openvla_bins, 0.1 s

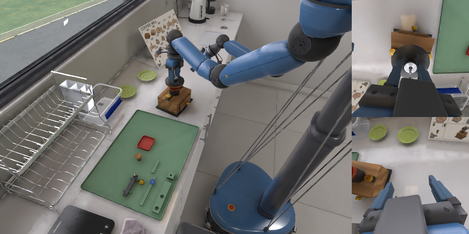R 114 -323 1345, -65 43 63, 20 -70 69, 94. L -8 -216 1181, -1 70 72, -56 59 -58, 43. Base. Camera 1737, 1 -70 -71

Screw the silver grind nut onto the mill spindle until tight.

128 128 128 128 128 128 255 128 128 128 128 127 127 117 128 128 128
